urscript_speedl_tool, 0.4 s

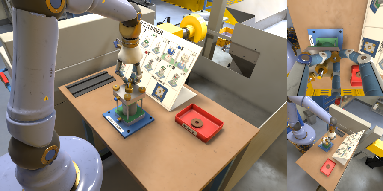R -38 482 685, 0 100 -1, 99 0 17, 22, tips 0 -19 146, 17 8 146, -14 12 146. Base. Camera 646, 2 64 77, 100 -3 0

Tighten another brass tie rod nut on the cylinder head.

speedl(in_tool([0.002, 0.001, 0.001, 0.00, 0.00, -0.10]), a=5)
rq_move(243)
set_thumb([0.000, -0.003, 0.000])
set_index([0.000, 0.000, 0.000])
set_middle([-0.001, 0.005, 0.002])
set_base([0.000, 0.000, 0.000])
